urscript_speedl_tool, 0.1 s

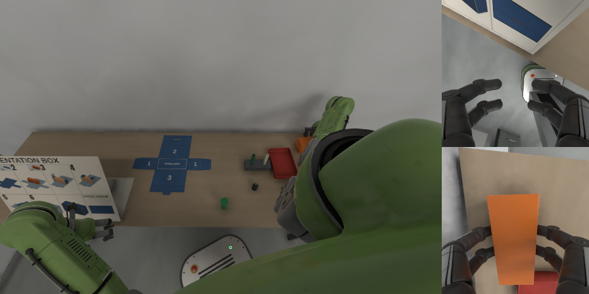R 463 715 504, 0 100 0, 10 0 -99, 52, tips 19 -34 140, 18 33 136, -18 33 135, -18 -34 135. L -421 659 72, 0 100 0, 90 0 43, 44, tips 18 32 132, 18 -28 130, -18 -28 130, -18 28 130. Base. Camera 749, 0 83 56, 100 0 0

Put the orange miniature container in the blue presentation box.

speedl(in_tool([-0.013, 0.001, -0.134, 0.00, 0.00, 0.00]), a=5) # right
rq_move(180) # right
set_thumb([0.000, 0.010, -0.005]) # right
set_index([0.000, 0.000, 0.000]) # right
set_middle([0.000, 0.012, 0.007]) # right
set_ring([0.000, 0.000, 0.000]) # right
speedl(in_tool([0.021, 0.054, 0.001, 0.01, 0.00, 0.96]), a=5) # left
rq_move(165) # left
set_thumb([0.000, 0.000, 0.000]) # left
set_index([0.000, 0.000, 0.000]) # left
set_middle([0.000, 0.000, 0.000]) # left
set_ring([0.000, 0.000, 0.000]) # left
set_base([0.000, 0.000, 0.00])
